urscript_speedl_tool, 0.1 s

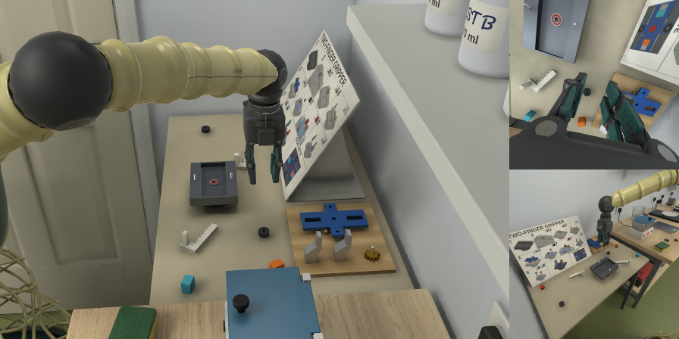R 16 690 990, -1 100 0, 99 0 10, 36. Camera 774, 0 57 82, 100 0 0

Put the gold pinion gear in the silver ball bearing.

speedl(in_tool([-0.145, 0.191, 0.006, -0.02, 0.02, -0.04]), a=5)
rq_move(174)
